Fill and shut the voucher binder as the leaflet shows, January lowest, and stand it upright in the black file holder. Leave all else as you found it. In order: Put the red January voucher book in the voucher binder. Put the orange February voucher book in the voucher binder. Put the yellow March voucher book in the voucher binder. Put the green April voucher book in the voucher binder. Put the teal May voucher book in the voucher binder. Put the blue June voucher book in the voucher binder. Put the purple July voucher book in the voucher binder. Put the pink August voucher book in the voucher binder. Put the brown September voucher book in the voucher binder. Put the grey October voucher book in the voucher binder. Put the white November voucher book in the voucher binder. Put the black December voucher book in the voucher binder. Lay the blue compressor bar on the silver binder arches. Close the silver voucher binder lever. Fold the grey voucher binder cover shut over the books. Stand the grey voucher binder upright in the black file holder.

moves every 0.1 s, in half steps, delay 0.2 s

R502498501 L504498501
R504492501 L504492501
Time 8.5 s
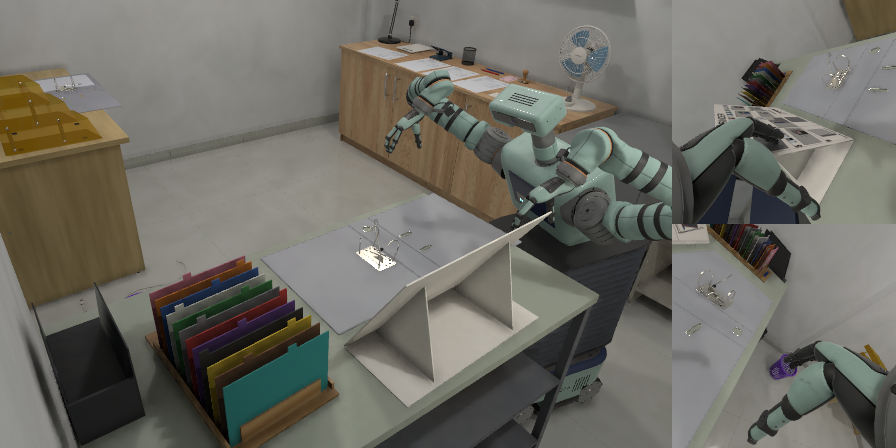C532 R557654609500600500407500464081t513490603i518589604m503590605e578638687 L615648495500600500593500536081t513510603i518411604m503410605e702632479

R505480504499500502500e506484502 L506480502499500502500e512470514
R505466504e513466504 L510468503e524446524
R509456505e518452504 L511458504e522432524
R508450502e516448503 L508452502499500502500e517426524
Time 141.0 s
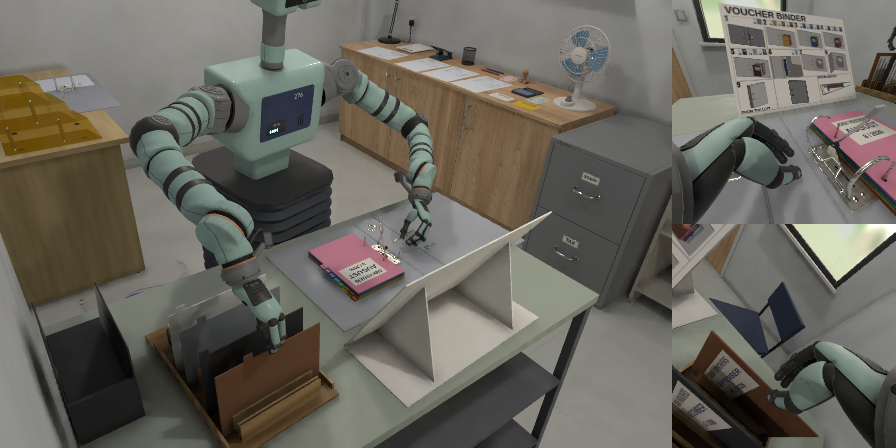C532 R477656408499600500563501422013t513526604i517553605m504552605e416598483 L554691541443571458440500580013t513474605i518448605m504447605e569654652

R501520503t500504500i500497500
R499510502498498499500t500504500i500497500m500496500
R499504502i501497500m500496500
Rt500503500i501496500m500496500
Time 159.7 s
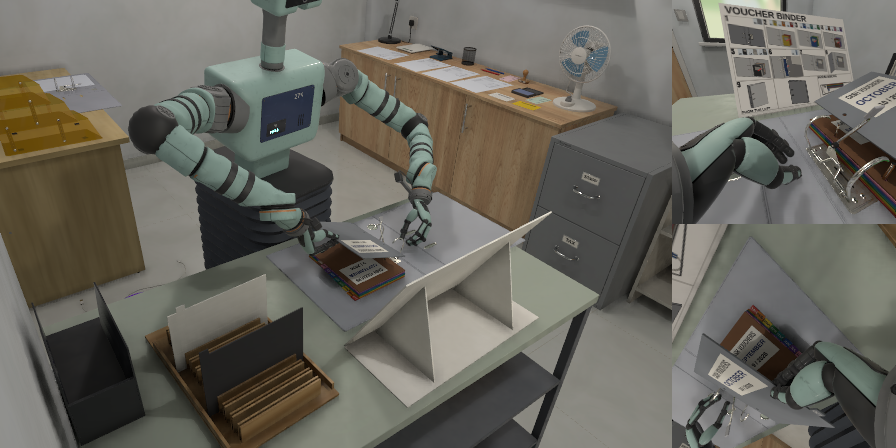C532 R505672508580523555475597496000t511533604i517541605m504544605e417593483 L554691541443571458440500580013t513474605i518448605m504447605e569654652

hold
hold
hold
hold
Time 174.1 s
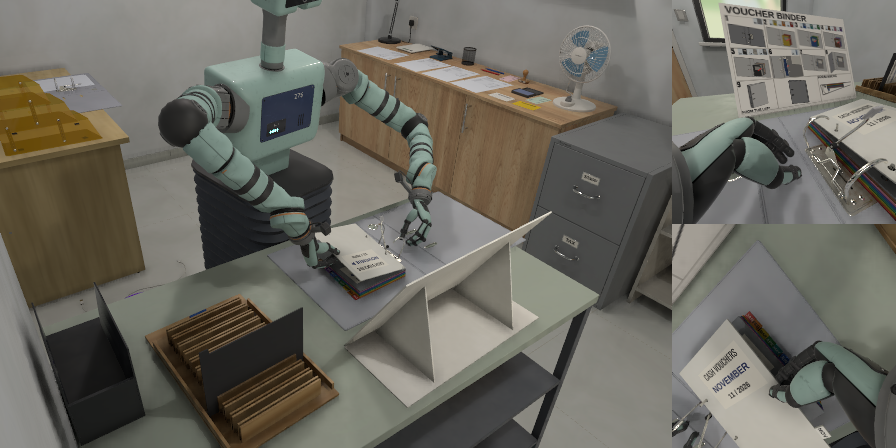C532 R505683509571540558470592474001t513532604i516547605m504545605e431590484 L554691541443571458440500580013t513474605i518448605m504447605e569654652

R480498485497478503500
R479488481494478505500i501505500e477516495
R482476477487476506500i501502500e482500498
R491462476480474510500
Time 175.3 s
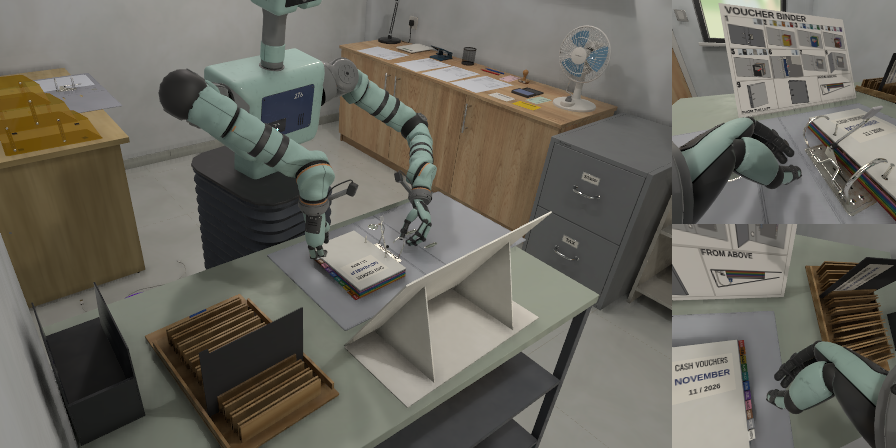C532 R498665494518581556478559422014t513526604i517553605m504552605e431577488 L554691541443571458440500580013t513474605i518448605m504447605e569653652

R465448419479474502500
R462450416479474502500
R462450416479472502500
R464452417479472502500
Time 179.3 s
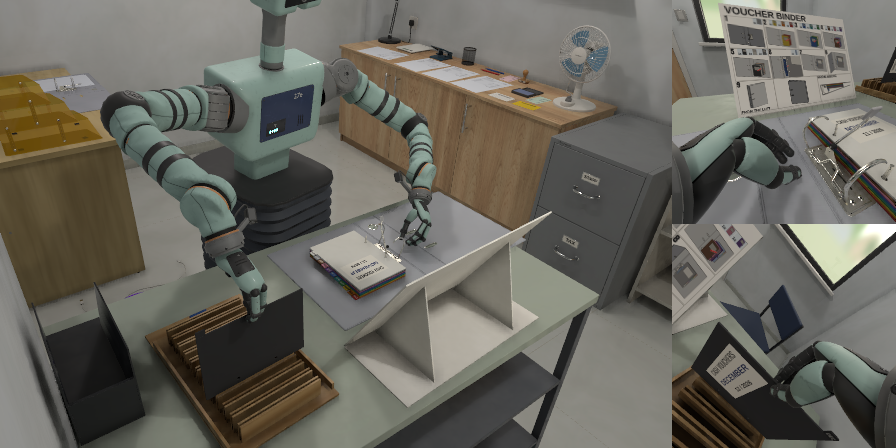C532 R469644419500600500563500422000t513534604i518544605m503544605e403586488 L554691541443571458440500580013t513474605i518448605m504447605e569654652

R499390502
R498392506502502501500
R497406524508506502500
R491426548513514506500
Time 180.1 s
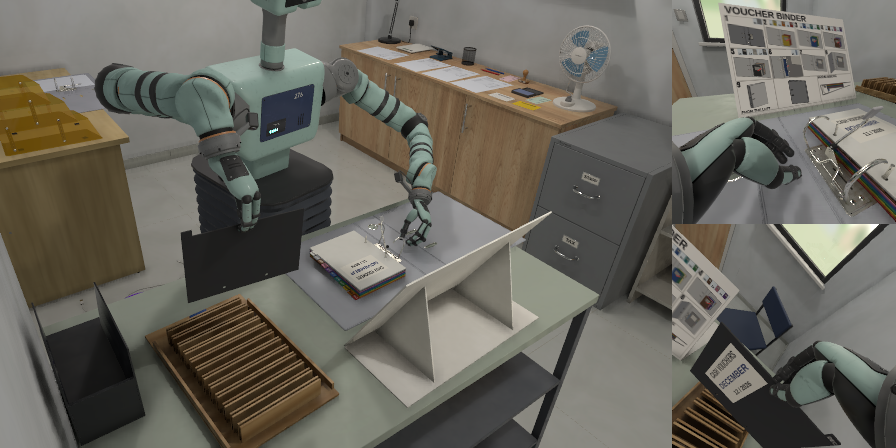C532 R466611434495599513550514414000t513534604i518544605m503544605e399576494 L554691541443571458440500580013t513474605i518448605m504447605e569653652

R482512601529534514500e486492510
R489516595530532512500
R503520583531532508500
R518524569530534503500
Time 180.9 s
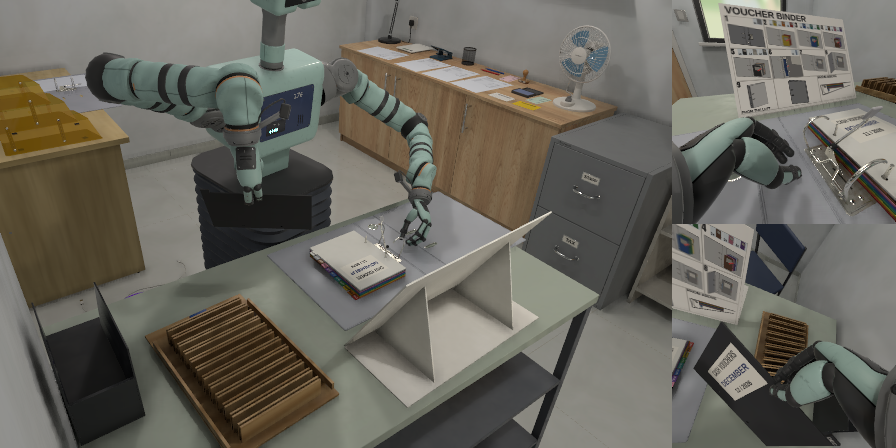C532 R468621470503584555501555416000t513534604i518544605m503544605e397573496 L554691541443571458440500580013t513474605i518448605m504447605e569653652

R537530549527536496500
R537532549527536496500
R536534551527536494500
R536534551526534491500
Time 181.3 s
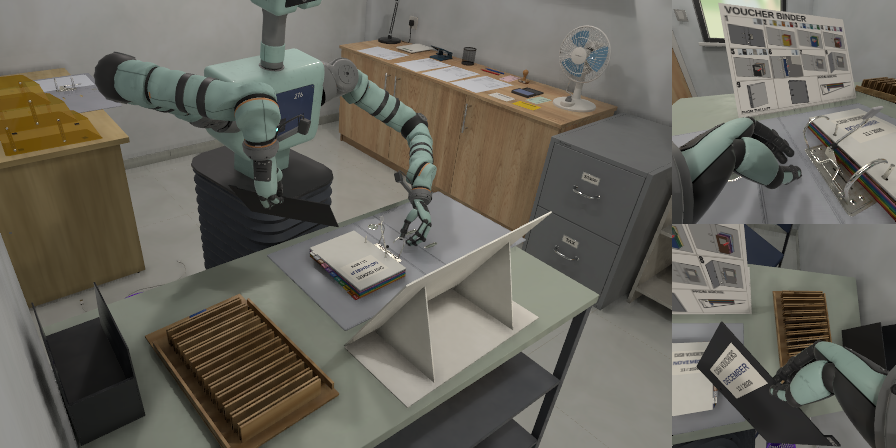C532 R477626480520572566484569429000t513534604i518544605m503544605e401572495 L554691541443571458440500580013t513474605i518448605m504447605e569653652

R537540548525534489500
R537548548526534485500
R538556546524534483500
R536560545523532480500
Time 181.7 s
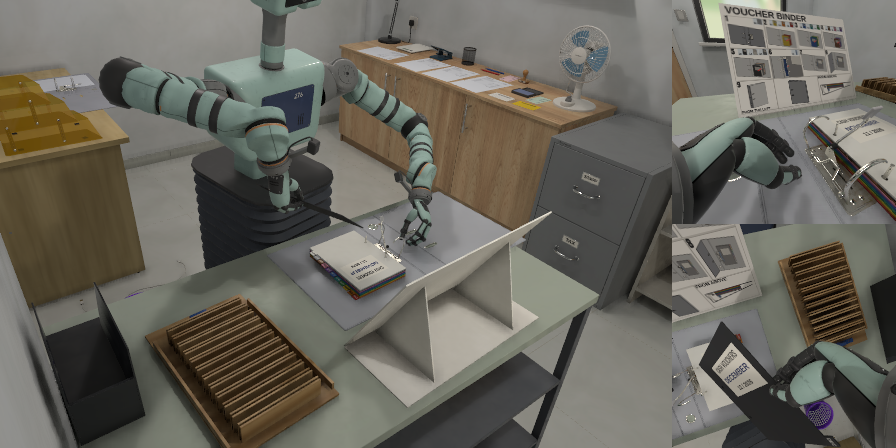C532 R486635490542557571472582450000t513534604i518544605m503544605e403574493 L554691541443571458440500580013t513474605i518448605m504447605e569653652

R536560545524532478500e497542482
R536560545524532478500
R535562543521530479500
R532564539518526483500
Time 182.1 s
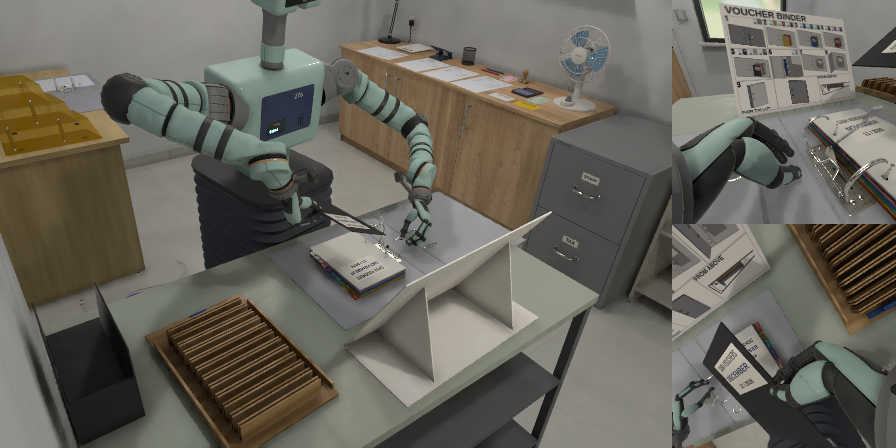C532 R496648500565537566475593473000t513534604i518544605m503543605e404581490 L554691541443571458440500580013t513474605i518448605m504447605e569653652

R526562531511518487500
R519558521504508493500t500517492i498489494
R512550514
R507540511501502498500
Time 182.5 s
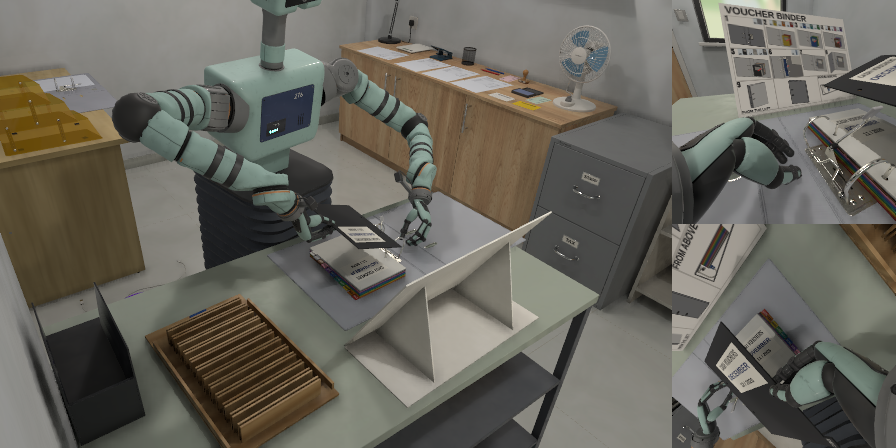C532 R503664508578522558482598488000t513534604i517544605m503543605e411590485 L554691541443571458440500580013t513474605i518448605m504447605e569653652

R503522505i501490496
R499506502
hold
hold
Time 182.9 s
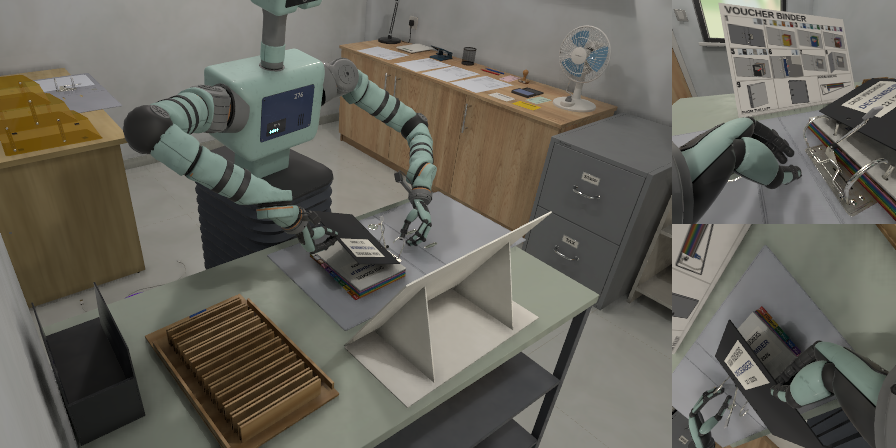C532 R505670508579521558483598488000t512534604i515544605m503543605e414593484 L554691541443571458440500580013t513474605i518448605m504447605e569653652

hold
hold
hold
R497498501
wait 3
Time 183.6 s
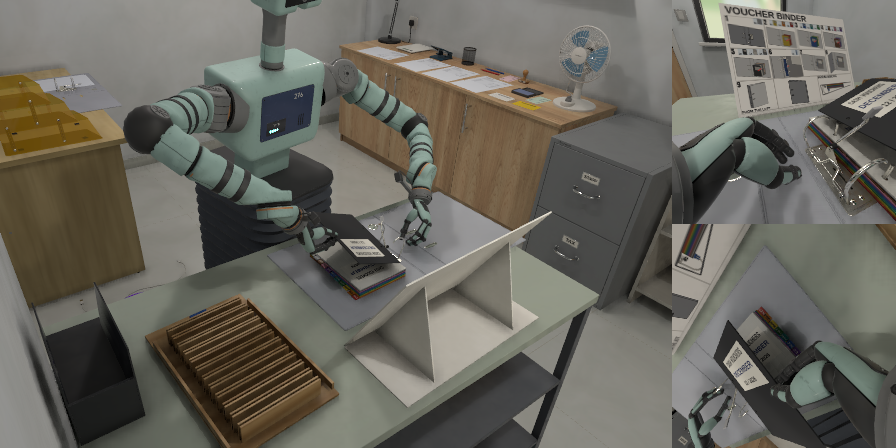C532 R504670508579521558483598488000t512534604i516544605m503543605e414593484 L554691541443571458440500580013t513474605i518448605m504447605e569653652

hold
R503496499 L502498501 B499501499
R506496495500498500500 L503496497500498500500 B497502497
R508496496 L506496495 B495503496
R511496493 L508496496500498500500 B493504495
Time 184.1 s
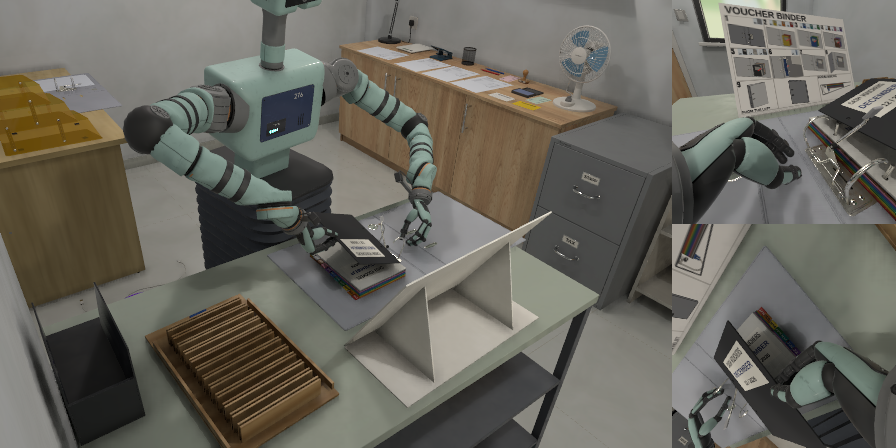C532 R505670508579521557483598488000t512534604i516544605m503543605e414594484 L554691541443571458440500580013t513474605i518448605m504447605e569653652

R512496489498498499500 L508496494 B492505494
R514496488498496499500 L511496493500496500500 B491505493
R518498485 L513498492 B490506492
R518498483500498500500 L514498488500496500500 B489507491
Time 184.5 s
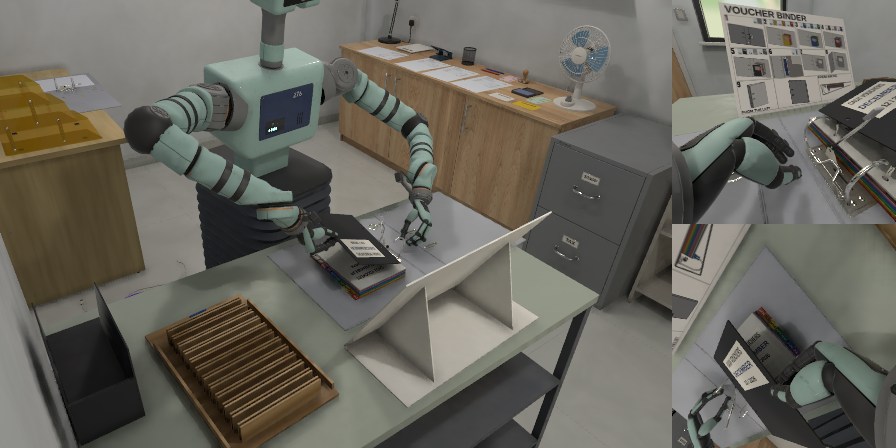C532 R505670508579521557483598488000t512534604i516544605m503543605e413595487 L554691541443571458441500580013t513474605i518448605m504447605e569653652

R521496481500496500500 L514496488 B488508490
R521496481500496500500 L516496488498496499500 B487508490
R521496481500496500500t500517493i501489495 L516498488498494499500 B487508490
R521496479 L516496488 B487508489
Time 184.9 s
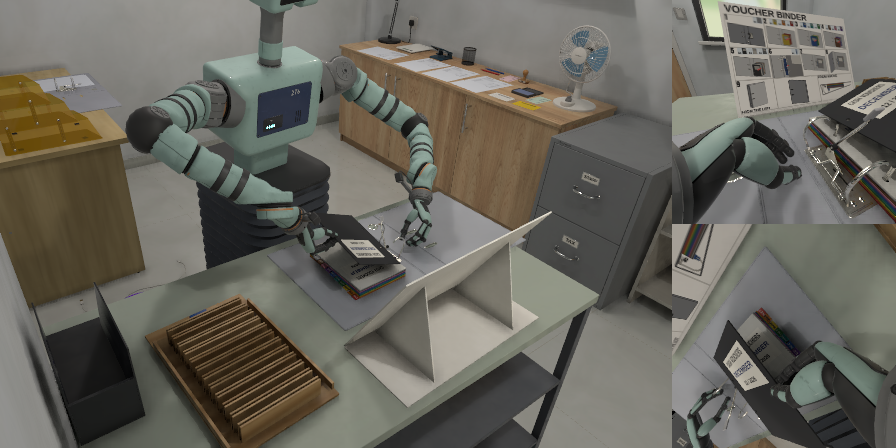C532 R505670508579521558483598488000t512534604i516544605m503543605e411597493 L554691540443571459441499580013t513474605i518448605m504447605e569653651

R522498478501498498500 L517496486501496498500 B487508489
R522496478501496498500e528510496 L517498486501494498500 B487508489
R521496479498496499500 L515498486 B487508490
R520496483498496499500 L516496488500496500500 B487508490
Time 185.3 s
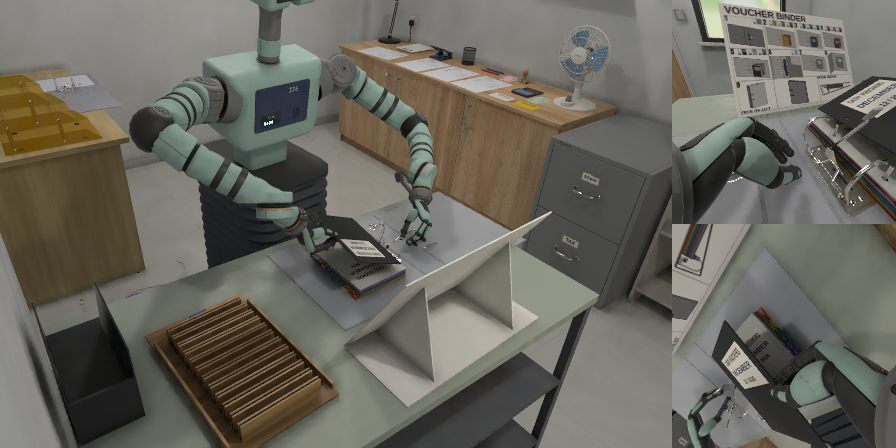C532 R504670508579521557483598488000t512533604i517544605m503543605e411600502 L554691540443571458440500580013t513474605i518448605m504447605e568653652

R518496485 L514496490500496500500 B488507491
R518496485500498500500 L511496491500496500500 B490507492
R516498484500498500500 L509496490 B491506493
R512498487500498500500 L511498491500498500500 B492505493
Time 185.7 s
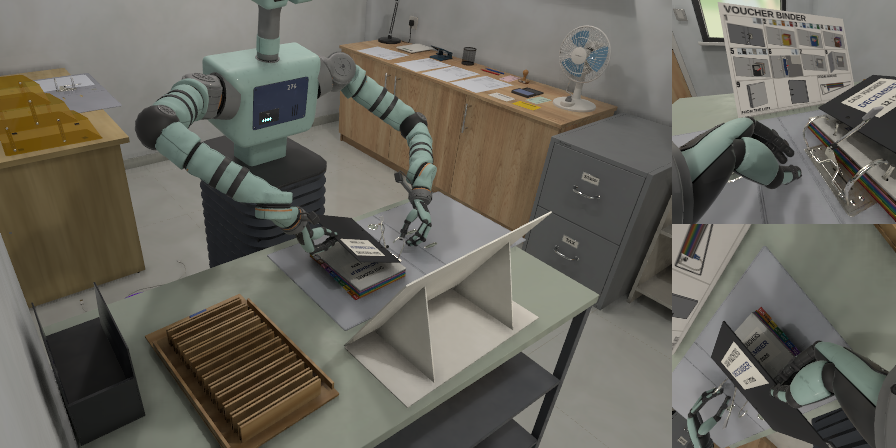C532 R504670509579521557483598488000t512533604i517544604m503543605e411602509 L554691541443571458440500580013t513474605i518448605m504447605e568653652

R509496490 L508498494 B493504494
R506496494 L505496497500498500500 B495503496
R504496495 L503496499 B497502497
R503498497500498500500 B498501498
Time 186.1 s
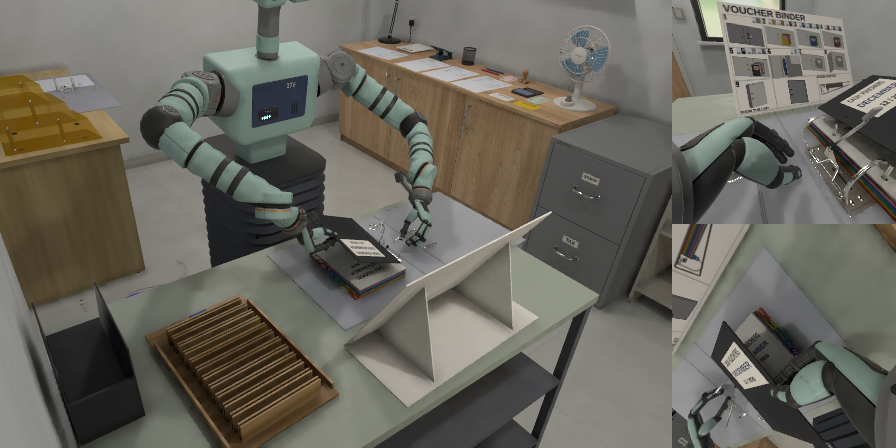C532 R504670509579521557483598488000t512533604i517544604m503543605e411604513 L554691541443571459441499581013t513474605i518448605m504447605e568652652

hold
hold
L497496501
hold
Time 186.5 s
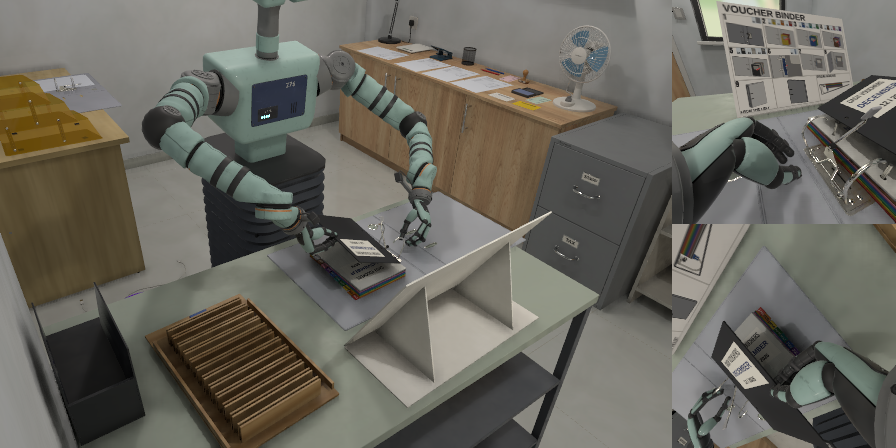C532 R504670508579521557483598488000t512533604i517544604m503543605e411604513 L553691541443571459441499581013t513474605i518448605m504447605e568652651

hold
R497498501501500496500
R497498501502500494500
R496500501504500495500t500519492i500490496m501496498e492524499
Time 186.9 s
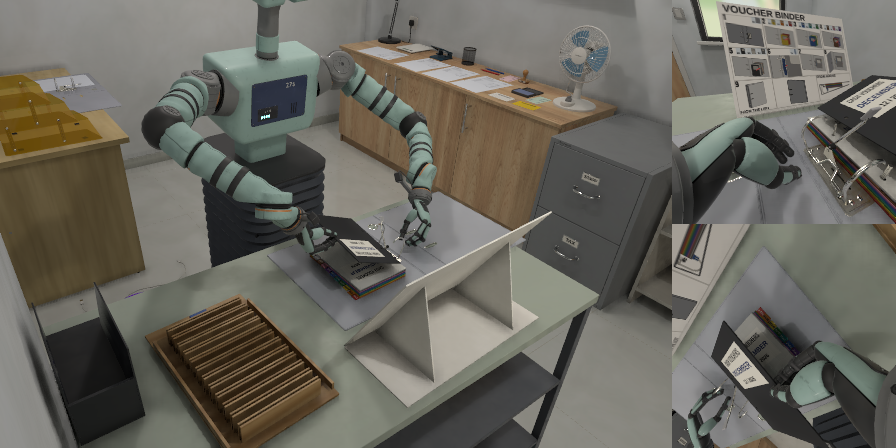C532 R504670508579521557483598488000t512533604i517544604m503543605e411604513 L553691540443571459441499581013t513474605i518448605m504447605e568652651

R497498501504500495500e492526499
R496498501502502492500e494524498
R497502501502502492500e494524500
R508510509504500495500e504532499
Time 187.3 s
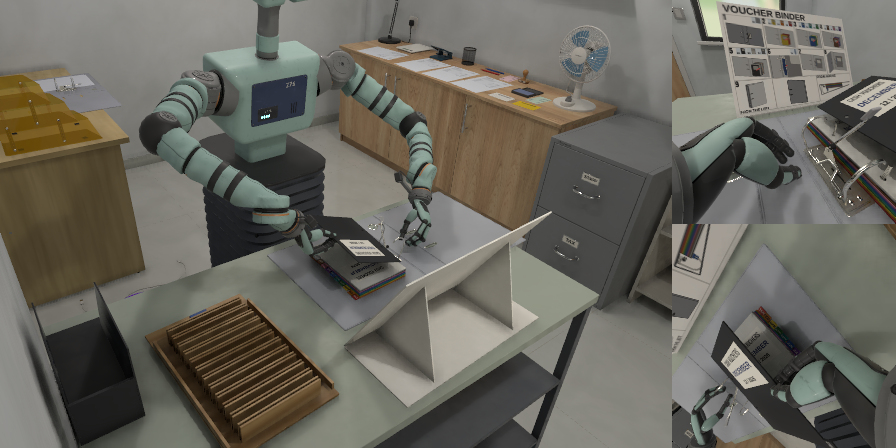C532 R504670508580517558486599490000t512534604i517544605m503544605e409608513 L553691540443571459441499581013t513474605i518448605m504447605e568652651

R516518516e513538500
R513518512501500498500e508532501
R503512505e504522501
R499506502e504518501
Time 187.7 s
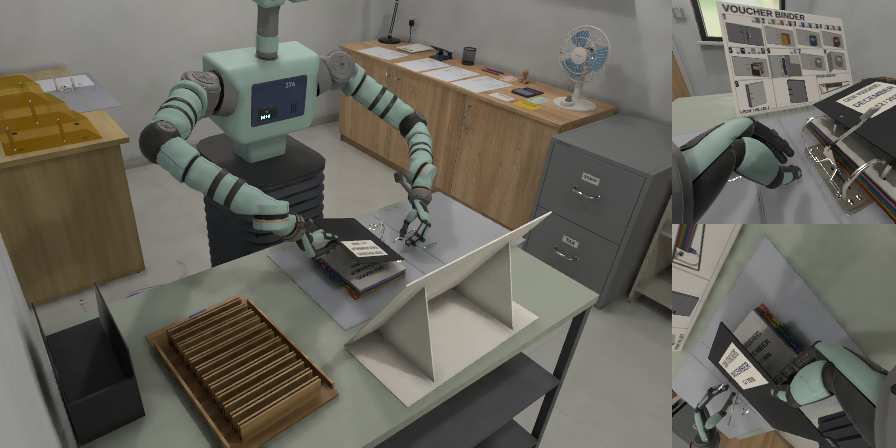C532 R505673509580513558490599492000t512534604i517544605m503544605e409614513 L553691541443571459441499581013t513474605i518448605m504447605e568652651

R500500500e504516501
R497506501e501518503
R498506506e501518503
R499504502e504516501
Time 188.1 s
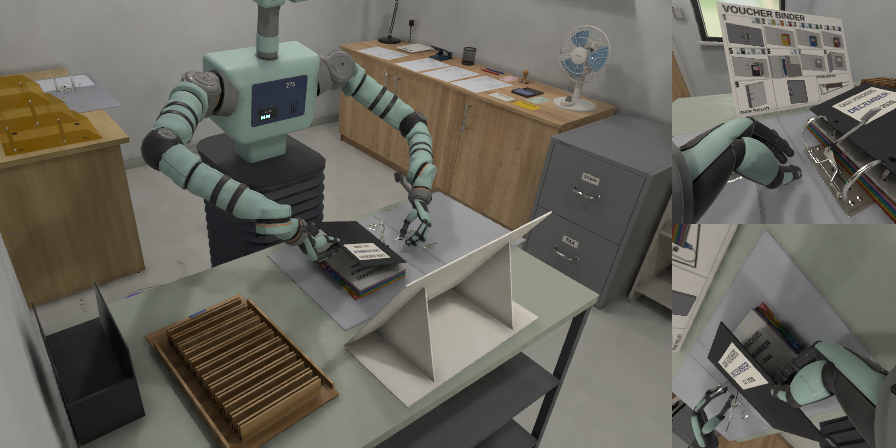C532 R506676510581512558490599492000t512534604i517544605m503544605e409618514 L553691541443571459441499581013t513474605i518448605m504447605e568652651

R501502498e504516501
R497502501e502516501
R496502505e499512502
R499500504497500503500e504506501
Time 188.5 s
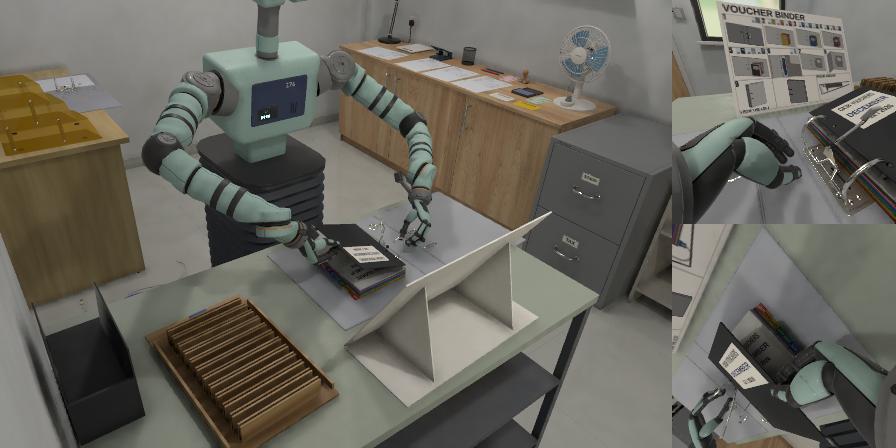C532 R506677509581512558490599493000t512534604i517544605m503544605e409620514 L553691541443571459441499581013t513474605i518448605m504447605e568652651

R501498503494500506500e508500501
R501498503496500505500
hold
hold
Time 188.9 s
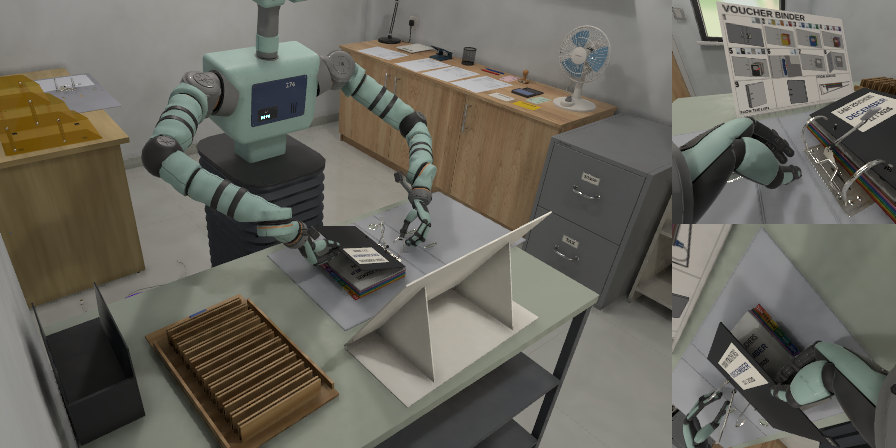C532 R506678510580516557488599490000t512534604i517544605m503544605e408621514 L553691540443571459441499581013t513474605i518448605m504447605e568652651

hold
R497502501493500510500t500513495i500492497m501496498
R497510501485500520500t500505498i500497499m500498499
R497514501484496524500t500499500i500501500m500501500
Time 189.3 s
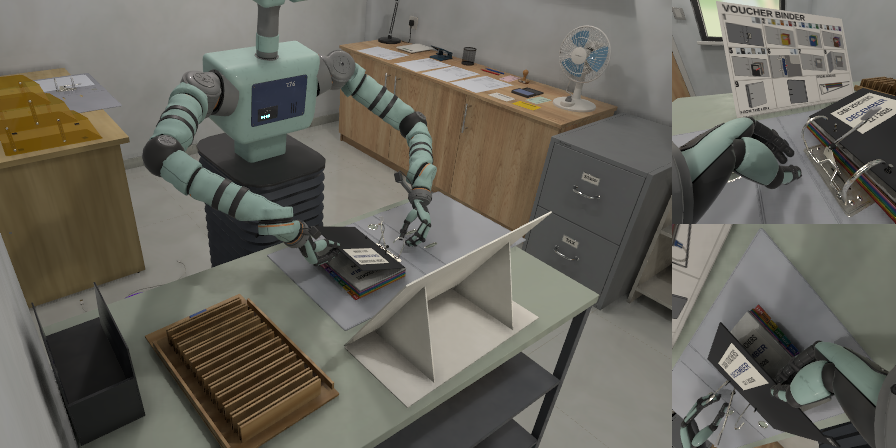C532 R506679509580520557484598488000t512534604i517544605m503544605e410620514 L553691540443571459441499581013t513474605i518448605m504447605e568652651

R498516499482490524500t500499500i500502500
R499514497483482520500t500498500i500502500m500502500
R499508497486476517500t500498500i500502500m500502500
R488502492493482510500t500494500i500506500m500507500
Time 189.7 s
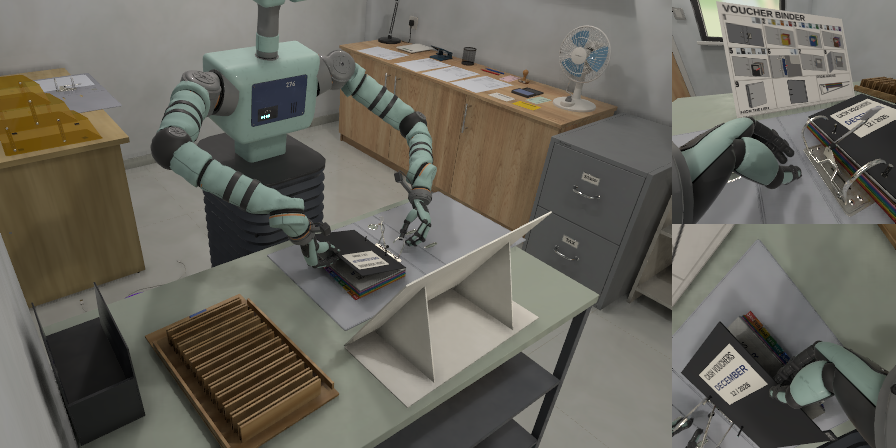C532 R506683509572538558470592475001t512532604i517546605m503546605e414616513 L553691541443571459441499581013t513474605i518448605m504447605e568652651

R475496486496494505500t500489500i500511500m500512500
R464484480489502507500t500484500i500515500m500516500
R460470481481504513500t500482500i500518500m500515500
R455460482475506519500t501481500i500519500m500516500
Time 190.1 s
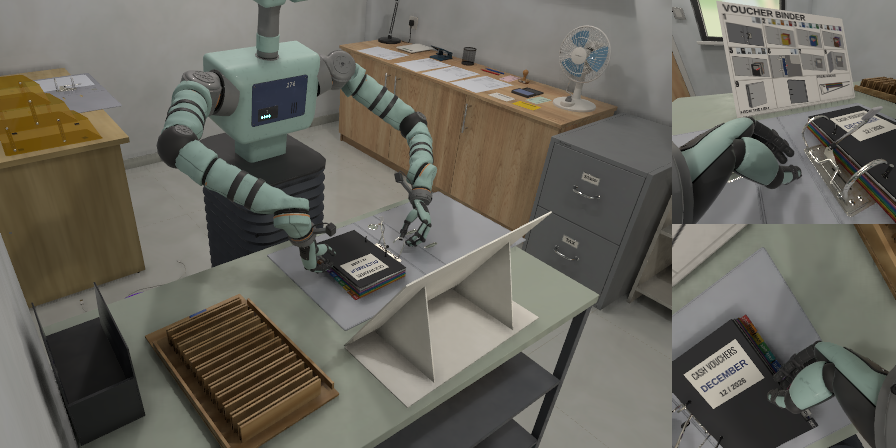C532 R502684506563547562466588467016t512525604i517554605m503554605e417615513 L553691540443571459441499581013t513474605i518448605m504447605e568652651

R452456480471508524500t501485500i500515500m500515500
R439462474469508526500
R424472467468506528500
R415482464471506526500
